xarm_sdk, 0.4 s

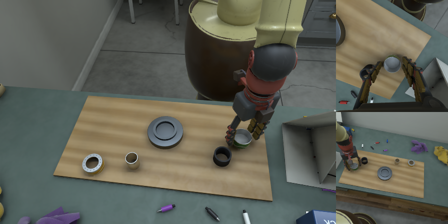R 477 -149 45, 0 0 -100, -17 99 0, 67. Camera 783 -405 633, -60 9 -80, 21 98 -5
arm.set_servo_cartesian([477.5, -149.2, 44.7, -180.0, 0.0, -170.3])
arm.set_gripper_position(434)

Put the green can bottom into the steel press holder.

arm.set_servo_cartesian([478.2, -149.3, 44.6, -179.9, -0.1, -170.3])
arm.set_gripper_position(287)
